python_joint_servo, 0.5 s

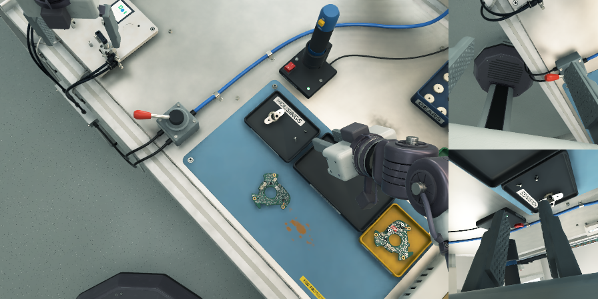R joints 13 76 -19 97 -55 1 69, 493 -446 79, 48 32 -82, -48 88 6, 32. L joints 103 -14 -119 34 -82 33 137, 619 -10 197, 0 0 -100, 0 -100 0, 104. Torso joints 756. Camera 209 -266 862, 31 1 -95, 3 -100 0
right.servo_j([0.230, 1.328, -0.324, 1.693, -0.953, 0.020, 1.208])
right.gripper.move(0.032)
left.servo_j([1.797, -0.242, -2.073, 0.593, -1.439, 0.581, 2.389])
left.gripper.move(0.104)
torso.move(0.756)

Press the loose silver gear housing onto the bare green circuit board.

right.servo_j([0.374, 1.087, -0.398, 1.611, -0.962, -0.096, 0.976])
left.servo_j([1.799, -0.242, -2.069, 0.596, -1.441, 0.579, 2.390])
